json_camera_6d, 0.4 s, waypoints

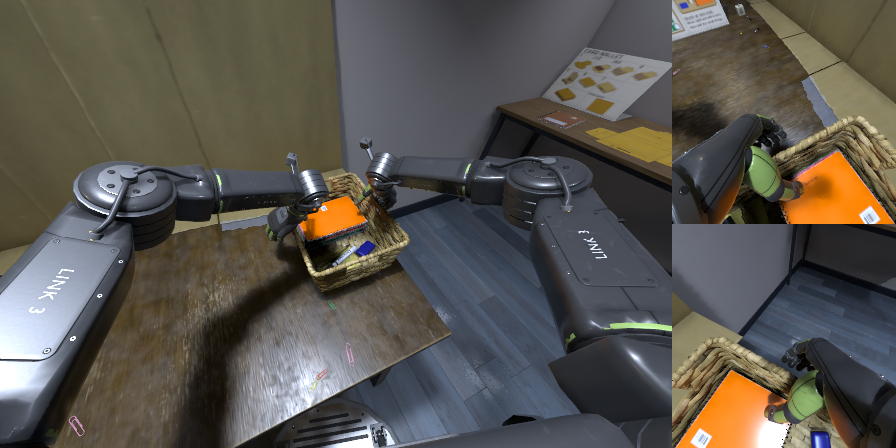R 104 -75 772, -44 42 79, 82 -17 54, 70, tips 15 4 124, 21 89 125, 4 89 125, -13 90 122, -28 92 108. L -132 -1 699, 12 25 96, 93 -38 -2, 71, tips 15 -4 124, 21 -90 125, 4 -89 125, -13 -90 122, -27 -90 109. Base. Head -8 46. Camera 1348, 0 -69 -72
{"right": {"position": [0.104, -0.075, 0.772], "rotation": [-0.359, -0.893, 0.272, 0.824, -0.166, 0.543], "gripper": 0.070, "thumb": [0.015, 0.004, 0.124], "index": [0.021, 0.089, 0.125], "middle": [0.004, 0.089, 0.125], "ring": [-0.013, 0.090, 0.122], "little": [-0.028, 0.092, 0.108]}, "left": {"position": [-0.132, -0.001, 0.699], "rotation": [-0.358, -0.893, 0.274, 0.926, -0.377, -0.018], "gripper": 0.071, "thumb": [0.015, -0.004, 0.124], "index": [0.021, -0.090, 0.125], "middle": [0.004, -0.089, 0.125], "ring": [-0.013, -0.090, 0.122], "little": [-0.027, -0.090, 0.109]}, "base": [0.000, 0.000, 0.000], "head": [-0.139, 0.801]}

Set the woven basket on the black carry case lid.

{"right": {"position": [0.103, -0.075, 0.772], "rotation": [-0.359, -0.893, 0.272, 0.824, -0.166, 0.543], "gripper": 0.068, "thumb": [0.015, 0.007, 0.124], "index": [0.021, 0.087, 0.125], "middle": [0.004, 0.087, 0.125], "ring": [-0.013, 0.087, 0.122], "little": [-0.028, 0.088, 0.109]}, "left": {"position": [-0.133, -0.001, 0.698], "rotation": [-0.358, -0.892, 0.275, 0.926, -0.377, -0.018], "gripper": 0.068, "thumb": [0.015, -0.007, 0.124], "index": [0.021, -0.087, 0.125], "middle": [0.004, -0.087, 0.125], "ring": [-0.013, -0.088, 0.122], "little": [-0.027, -0.089, 0.109]}, "base": [0.000, 0.000, 0.000], "head": [-0.137, 0.801]}
